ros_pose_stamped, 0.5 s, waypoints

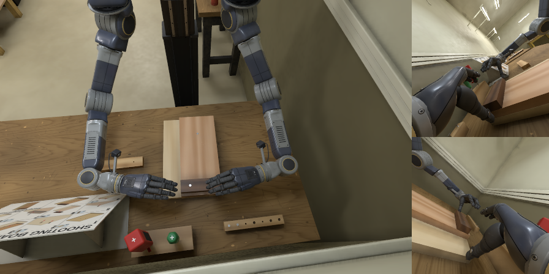R 596 -103 85, 18 74 -64, 15 63 77, 96, tips 16 -12 123, 21 104 125, 4 107 125, -13 106 122, -28 104 102. L 603 87 85, 13 -76 -64, -11 63 -77, 96, tips 15 12 123, 21 -106 124, 4 -106 126, -12 -106 122, -28 -105 102. Base. Camera 790 1 819, -45 7 -89, 12 99 2
right_pose: {position: {x: 0.5956, y: -0.1025, z: 0.0847}, orientation: {x: 0.110, y: 0.900, z: 0.419, w: 0.051}}
right_gripper: {position: 0.0960}
right_thumb: {thumb_x: 0.0156, thumb_y: -0.0124, thumb_z: 0.1229}
right_index: {index_x: 0.0213, index_y: 0.1040, index_z: 0.1248}
right_middle: {middle_x: 0.0035, middle_y: 0.1067, middle_z: 0.1254}
right_ring: {ring_x: -0.0129, ring_y: 0.1062, ring_z: 0.1218}
right_little: {little_x: -0.0282, little_y: 0.1044, little_z: 0.1022}
left_pose: {position: {x: 0.6030, y: 0.0868, z: 0.0854}, orientation: {x: -0.077, y: 0.903, z: -0.422, w: 0.036}}
left_gripper: {position: 0.0960}
left_thumb: {thumb_x: 0.0150, thumb_y: 0.0122, thumb_z: 0.1230}
left_index: {index_x: 0.0212, index_y: -0.1058, index_z: 0.1242}
left_middle: {middle_x: 0.0041, middle_y: -0.1060, middle_z: 0.1256}
left_ring: {ring_x: -0.0125, ring_y: -0.1063, ring_z: 0.1221}
left_little: {little_x: -0.0277, little_y: -0.1047, little_z: 0.1020}
base: {forward: 0.0000, left: 0.0000, turn_left: 0.000}

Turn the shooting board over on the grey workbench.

right_pose: {position: {x: 0.5958, y: -0.1027, z: 0.0847}, orientation: {x: 0.113, y: 0.901, z: 0.416, w: 0.051}}
right_thumb: {thumb_x: 0.0156, thumb_y: -0.0126, thumb_z: 0.1233}
right_index: {index_x: 0.0213, index_y: 0.1061, index_z: 0.1245}
right_middle: {middle_x: 0.0036, middle_y: 0.1068, middle_z: 0.1254}
right_ring: {ring_x: -0.0128, ring_y: 0.1064, ring_z: 0.1217}
right_little: {little_x: -0.0280, little_y: 0.1038, little_z: 0.1029}
left_pose: {position: {x: 0.6030, y: 0.0868, z: 0.0852}, orientation: {x: -0.080, y: 0.903, z: -0.421, w: 0.035}}
left_thumb: {thumb_x: 0.0152, thumb_y: 0.0118, thumb_z: 0.1232}
left_index: {index_x: 0.0211, index_y: -0.1059, index_z: 0.1243}
left_middle: {middle_x: 0.0042, middle_y: -0.1061, middle_z: 0.1256}
left_ring: {ring_x: -0.0125, ring_y: -0.1065, ring_z: 0.1221}
left_little: {little_x: -0.0277, little_y: -0.1049, little_z: 0.1021}
base: {forward: -0.0004, left: 0.0006, turn_left: 0.000}
